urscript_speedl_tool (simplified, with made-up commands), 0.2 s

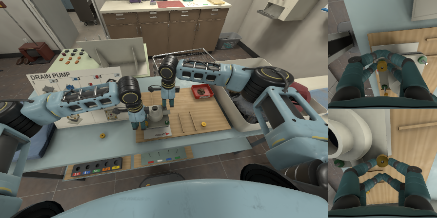R 19 465 364, 0 100 1, -4 0 100, 19, tips 18 -17 130, 19 18 131, -19 5 126, -19 -5 126. L -107 466 245, 1 100 0, -5 0 100, 0, tips 19 4 128, 19 -6 127, -19 -18 131, -19 17 131. Base. Head -9 54. Camera 583, 0 82 58, 100 0 0

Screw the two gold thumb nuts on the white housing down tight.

right: speedl(in_tool([-0.002, 0.003, 0.000, 0.00, 0.00, 0.00]), a=5)
right: rq_move(245)
right: set_thumb([0.004, -0.027, 0.019])
right: set_index([0.000, 0.040, 0.030])
right: set_middle([0.000, 0.023, 0.020])
right: set_ring([0.000, -0.023, 0.020])
left: speedl(in_tool([0.001, -0.002, -0.004, 0.00, 0.04, 0.00]), a=5)
left: rq_move(255)
left: set_thumb([0.000, 0.008, 0.004])
left: set_index([0.000, -0.004, 0.009])
left: set_middle([0.000, 0.000, 0.000])
left: set_ring([0.000, 0.000, 0.000])
set_base([0.000, 0.000, 0.00])
set_head([0.00, 0.00])
